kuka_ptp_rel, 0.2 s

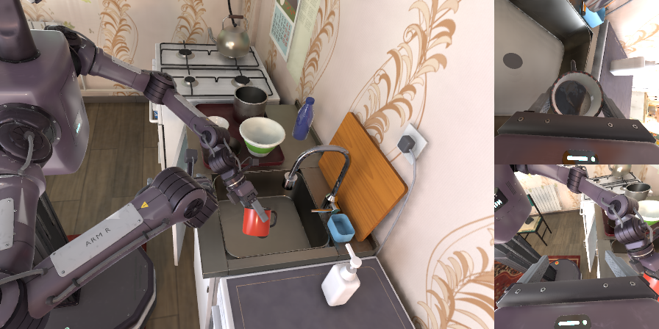R joints 51 82 -39 118 -71 52 -136, 371 -193 1108, -16 83 -54, 99 13 -9, 110. L joints 62 7 -79 68 -30 -26 -40, 620 -177 904, 51 -55 -66, 13 -71 69, 83. Torso joints 743. Camera 359 -746 1707, 23 69 -69, 97 -21 13

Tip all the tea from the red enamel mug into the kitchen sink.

R: PTP_REL {A1 0.33, A2 -0.21, A3 -0.02, A4 -0.01, A5 -0.68, A6 -0.32, A7 -0.10}
L: PTP_REL {A1 -2.84, A2 0.56, A3 2.30, A4 0.17, A5 3.17, A6 1.76, A7 2.70}
L: GRIP(72.6)
